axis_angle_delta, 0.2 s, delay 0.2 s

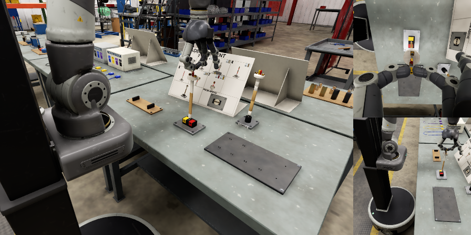R 513 28 271, 1 0 -100, 99 10 1, 2, tips 0 -15 157, 30 100 174, 0 10 159, -30 100 173. Camera -52 -535 504, 56 66 -50, 77 -64 2

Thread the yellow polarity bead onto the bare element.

position: 0.0 0.8 -0.2; rotation: 0.12 -0.99 0.00 1.7; gripper: 0.0; thumb: 0.0 0.2 -0.1; index: 0.0 0.0 0.0; middle: 0.0 -0.4 -0.2; ring: 0.0 0.0 0.0
